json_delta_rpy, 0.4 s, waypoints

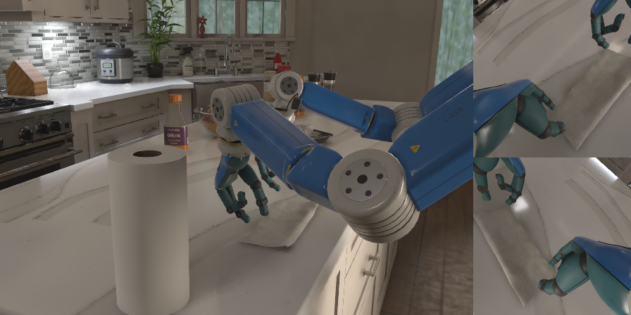R 569 -104 59, -53 2 -85, 80 34 -49, 19, tips 15 23 124, 15 71 125, 7 44 74. L 564 113 57, -53 -8 -85, -84 20 51, 18, tips 15 -24 124, 15 -70 125, 6 -44 74. Base. Camera 246 941 402, 38 -89 -25, -92 -40 1

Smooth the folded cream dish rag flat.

{"right": {"position": {"x": -11.6, "y": 2.3, "z": 10.6}, "rotation": {"roll": -2.2, "pitch": -10.0, "yaw": 12.6}, "grip": 0.19, "thumb": {"thumb_x": -0.2, "thumb_y": -0.3, "thumb_z": -0.1}, "index": {"index_x": 0.0, "index_y": -0.3, "index_z": 0.0}, "middle": {"middle_x": 0.0, "middle_y": 0.0, "middle_z": -0.7}}, "left": {"position": {"x": -12.5, "y": -4.6, "z": 11.4}, "rotation": {"roll": 3.2, "pitch": -9.7, "yaw": -5.9}, "grip": 0.20, "thumb": {"thumb_x": -0.1, "thumb_y": 0.7, "thumb_z": 0.1}, "index": {"index_x": -0.2, "index_y": -0.1, "index_z": 0.0}, "middle": {"middle_x": 0.0, "middle_y": 0.0, "middle_z": -0.8}}}
